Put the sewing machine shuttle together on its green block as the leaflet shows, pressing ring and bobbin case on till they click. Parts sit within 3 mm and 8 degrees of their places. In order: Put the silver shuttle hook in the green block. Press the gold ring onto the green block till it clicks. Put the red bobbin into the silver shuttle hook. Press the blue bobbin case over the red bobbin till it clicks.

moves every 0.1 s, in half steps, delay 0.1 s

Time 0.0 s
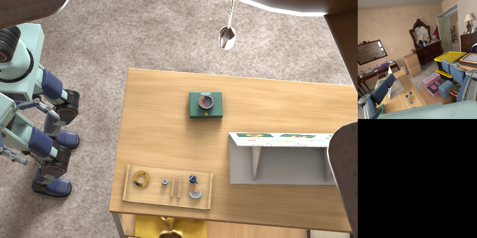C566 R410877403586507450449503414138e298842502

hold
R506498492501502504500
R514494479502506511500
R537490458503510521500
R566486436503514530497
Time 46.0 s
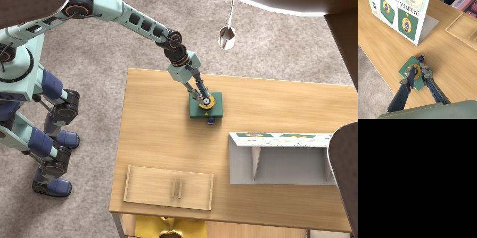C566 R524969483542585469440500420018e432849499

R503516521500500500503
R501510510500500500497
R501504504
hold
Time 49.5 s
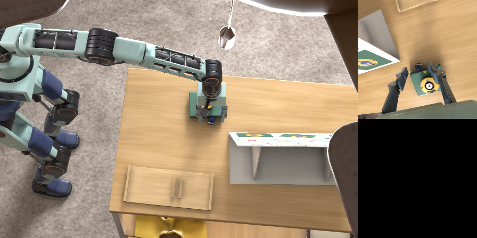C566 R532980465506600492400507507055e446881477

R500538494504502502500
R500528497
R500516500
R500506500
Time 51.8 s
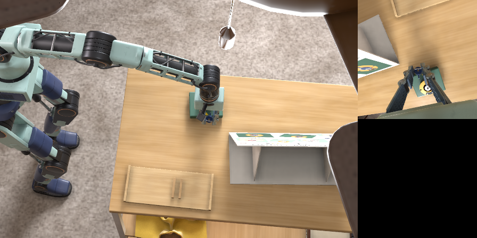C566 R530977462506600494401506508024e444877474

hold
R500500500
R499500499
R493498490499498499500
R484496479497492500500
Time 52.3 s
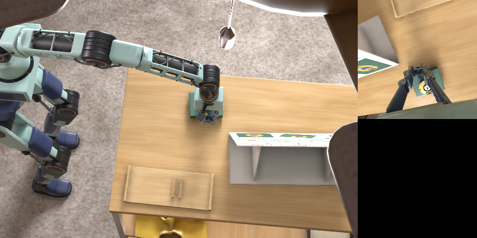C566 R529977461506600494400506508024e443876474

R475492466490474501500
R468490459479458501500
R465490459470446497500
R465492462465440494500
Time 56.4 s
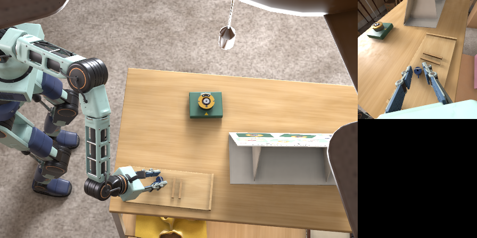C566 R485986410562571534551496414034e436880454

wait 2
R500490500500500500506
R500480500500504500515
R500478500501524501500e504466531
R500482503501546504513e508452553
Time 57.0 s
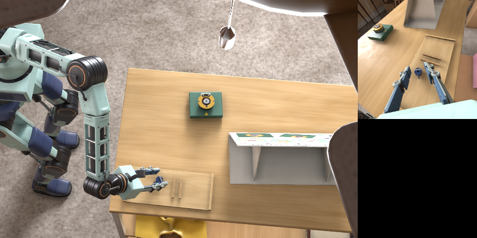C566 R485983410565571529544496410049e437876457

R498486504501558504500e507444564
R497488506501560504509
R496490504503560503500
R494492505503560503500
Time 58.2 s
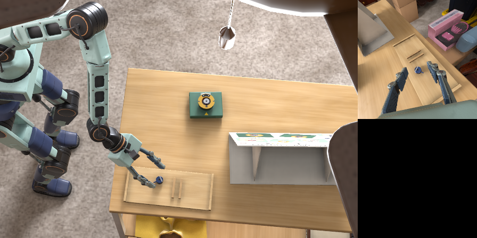C566 R483979413561574471458500409064e437858486

hold
hold
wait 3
R506506500500500500481
R511516500500500500469
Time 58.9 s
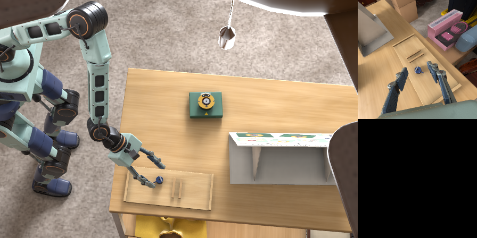C566 R483979412561574471457500410062e438858486

R514526498
R513530496
R509522498
R504514499
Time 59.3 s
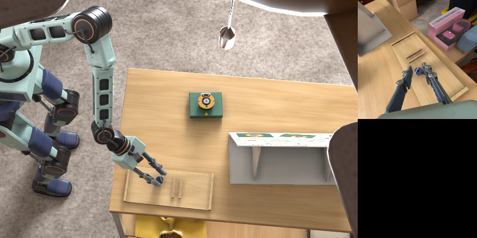C566 R485985412561574471457500410033e440863485

R503506500
hold
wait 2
R500500500500500500484
hold
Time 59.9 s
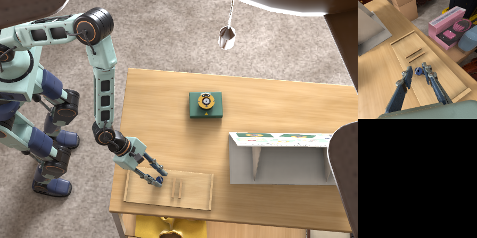C566 R486986412561574471457500410033e441864485

hold
hold
hold
hold
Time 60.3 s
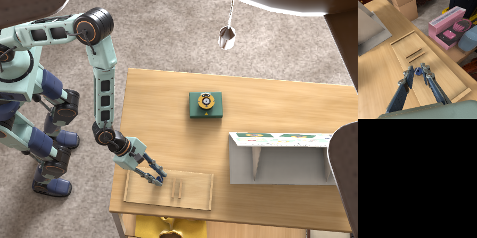C566 R486986412561574471457500410024e441864485

hold
hold
R500490500
R499476501
R501462504
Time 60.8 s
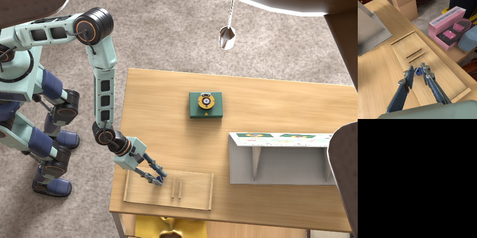C566 R486984412561574471457500410024e440862486

R505456509
R507466510
R505480509
R504492504
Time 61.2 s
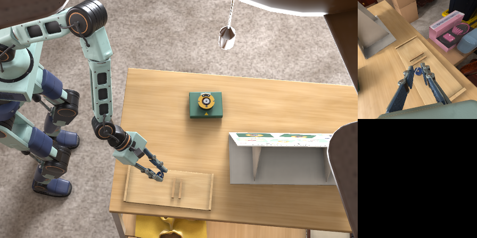C566 R487977414561574471457500410024e436855488

hold
hold
R505494512500498500500
R513488523501494501500
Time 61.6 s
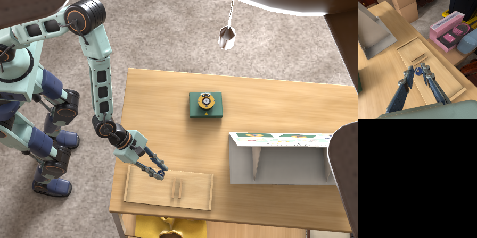C566 R487976414561574471457500410024e436855489

R524478543501484504500
R536470560501470504500
R548466578503454506500
R553472590502442509500
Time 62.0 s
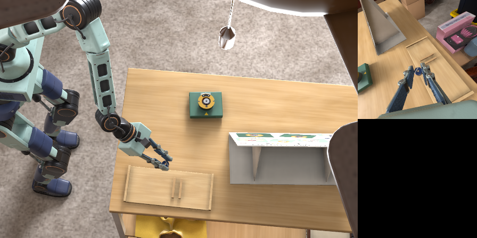C566 R493970425563576482473499404024e431848490

R557482594501438510500
R557492594501436510500e510512505
R557498597501438510500
R557500600498438510500
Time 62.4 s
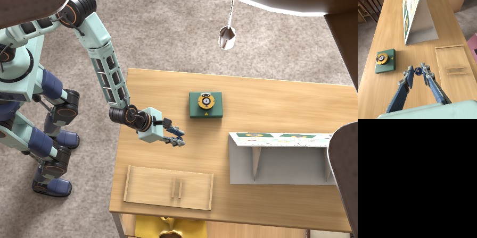C566 R506967446558581512520500402024e432849491

R557500600497438508500
R555502599495440507500
R550506593497454506500
R545510581499472501500
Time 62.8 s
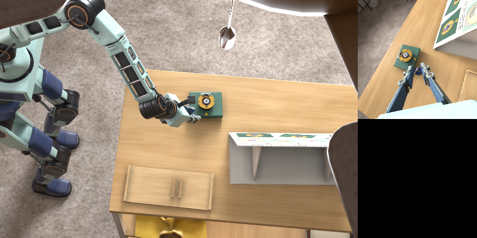C566 R518967468542585532561500421024e438857495

R533516559500488500500
R521520541
R512516522
R507510510
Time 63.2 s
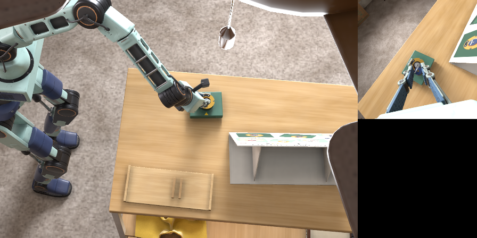C566 R524971480538586536568501427024e440861498

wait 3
R500500500
hold
hold
R504500504500498500500
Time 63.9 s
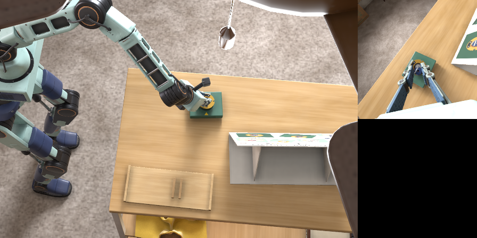C566 R525972481538585536568501426024e440862498

R511502509499498499500
R515504513
R514506515
R509506510500498500500
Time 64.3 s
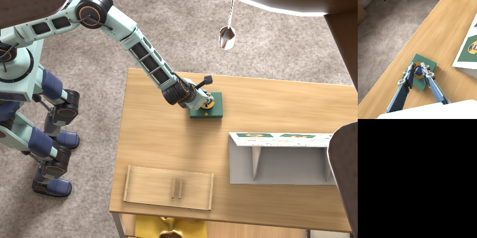C566 R527973483538585535568500427024e441863499

R508506506
R506506503
R503508503
R501506501
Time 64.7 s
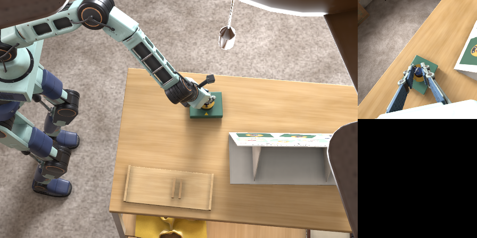C566 R529974484538585536569500428024e442865500

hold
hold
R500504500
R500506500
hold
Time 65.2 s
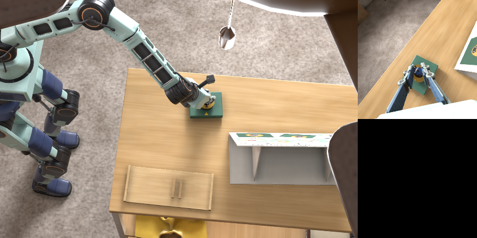C566 R529975484538585536569500428024e442865499

R499502499
R497502497
R497502497
R497502497502500496500
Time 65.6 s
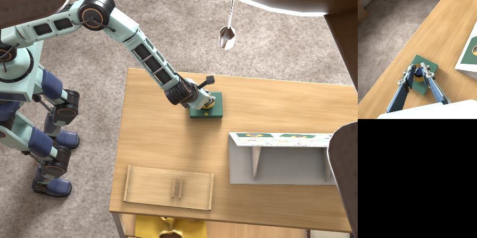C566 R528976484538585536569500428024e442865499

R497502497506502492500
R496504496510502488500
R497504497513500488500
R499502499
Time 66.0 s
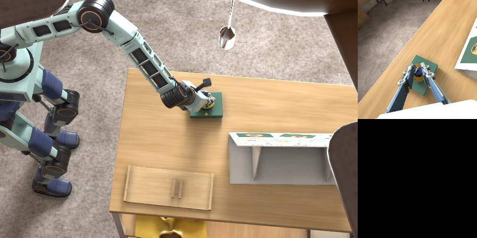C566 R528976483544581540568499427024e442864494

hold
hold
hold
R497502497505502493500
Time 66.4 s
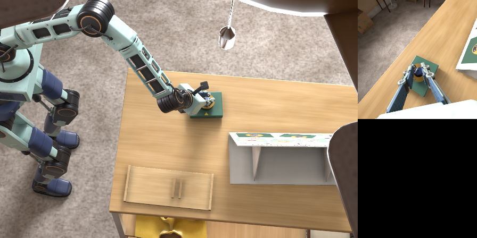C566 R528977483545579542568500427024e442865493

R496506498509502489500
R496508498509502492500
R499510501
R500510500
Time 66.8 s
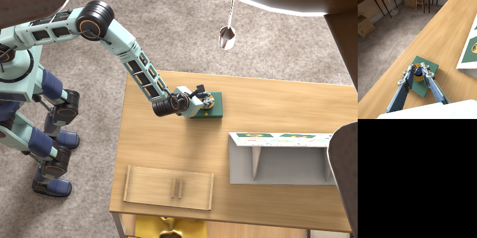C566 R527978483550574545567500426024e442865490

R500510500e505508506
hold
hold
hold
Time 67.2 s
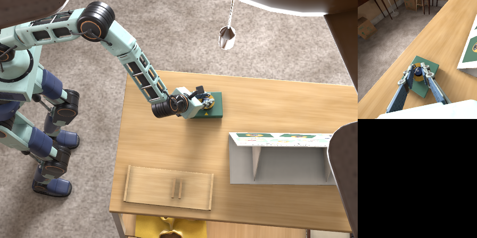C566 R527978483550574545567500426024e443866490

R500506500
R500502500
R500500500
R500498500
hold
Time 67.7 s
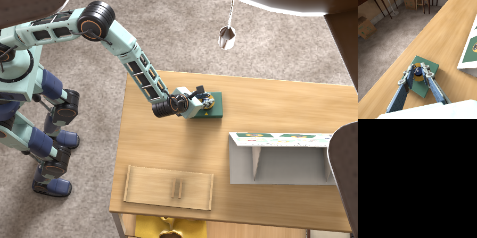C566 R527978483550574545567500426024e442866491

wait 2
R500500500
R500502500500500500514
R500504500500500500507
hold
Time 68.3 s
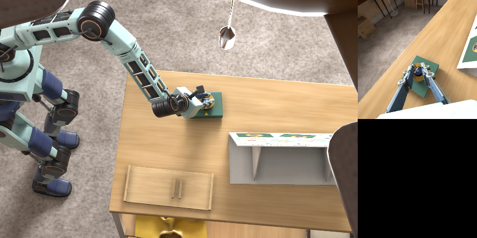C566 R527978483550574545567500426031e442866491

hold
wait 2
R499490501
R499476501500500500504
R492452497
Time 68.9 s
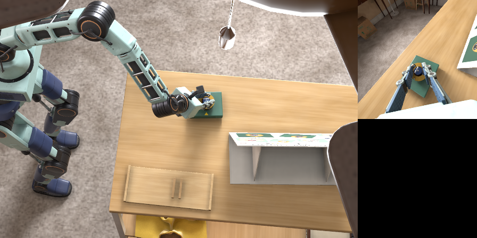C566 R527977483550574545567500426032e442864491

R481434491500500500516
R463426483
R447428478500498500518
R446442476
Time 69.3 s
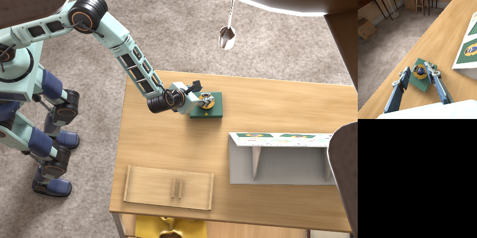C566 R521963480550574545567499426052e434851491

R454458480500500500504
R468472486
R479484492
R490494495500498503500
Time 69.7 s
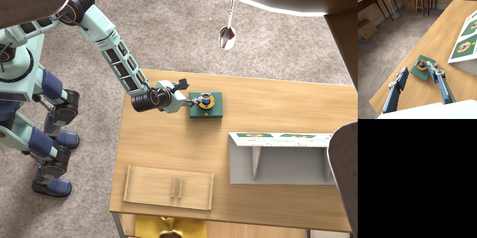C566 R512954477551574545567499426060e428845491

hold
hold
hold
hold
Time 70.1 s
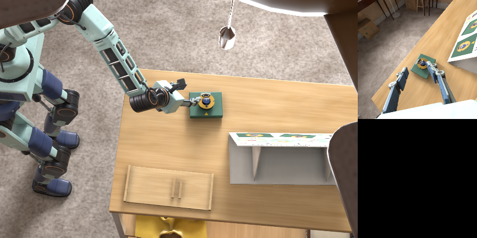C566 R511953476550574545568499426060e428845491

hold
hold
hold
hold
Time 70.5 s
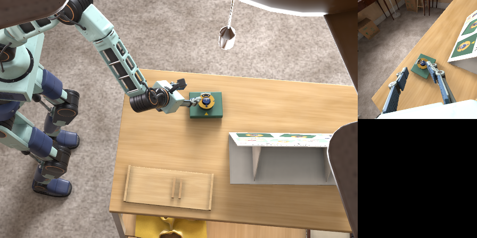C566 R511954476550574545568499426060e428845491

hold
hold
hold
hold
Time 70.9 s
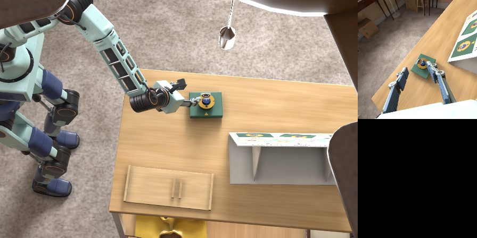C566 R511954476550574545568499426060e428845491

done
